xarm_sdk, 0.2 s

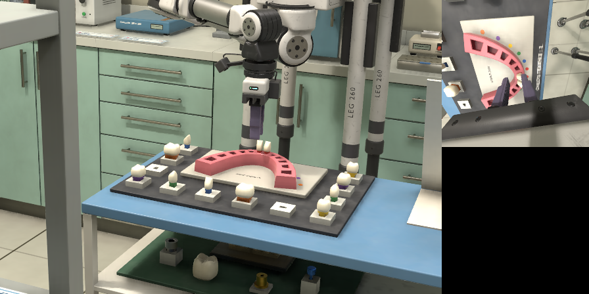R 680 122 94, 0 0 -100, -97 -26 0, 25. Camera 2031 738 554, -84 -44 -32, -47 88 3
arm.set_servo_cartesian([679.9, 121.7, 94.2, 179.9, 0.1, -75.2])
arm.set_gripper_position(195)

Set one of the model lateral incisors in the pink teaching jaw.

arm.set_servo_cartesian([716.8, 120.0, 97.2, 179.5, -0.2, -77.2])
arm.set_gripper_position(257)
